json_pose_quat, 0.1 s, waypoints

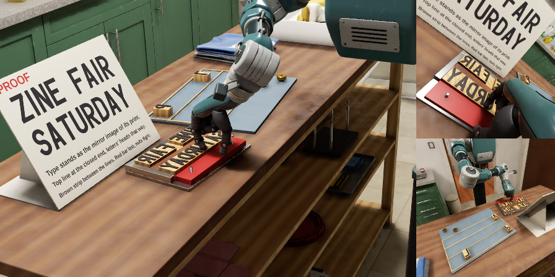R 360 91 46, 0 -2 -100, 100 -9 0, 23, tips 16 20 124, 15 71 125, 7 45 62, -10 43 56, -22 42 51. Base. Camera -291 1236 664, 45 -79 -41, -88 -48 -5
{"arm": {"position": [0.360, 0.091, 0.046], "rotation": [0.007, 0.738, 0.675, -0.006], "gripper": 0.023, "thumb": [0.016, 0.020, 0.124], "index": [0.015, 0.071, 0.125], "middle": [0.007, 0.045, 0.062], "ring": [-0.010, 0.043, 0.056], "little": [-0.022, 0.042, 0.051]}, "base": [0.000, 0.000, 0.000]}

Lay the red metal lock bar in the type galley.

{"arm": {"position": [0.359, 0.091, 0.045], "rotation": [0.005, 0.739, 0.674, -0.002], "gripper": 0.034, "thumb": [0.016, 0.014, 0.124], "index": [0.015, 0.083, 0.126], "middle": [0.007, 0.044, 0.068], "ring": [-0.010, 0.040, 0.060], "little": [-0.021, 0.039, 0.055]}}
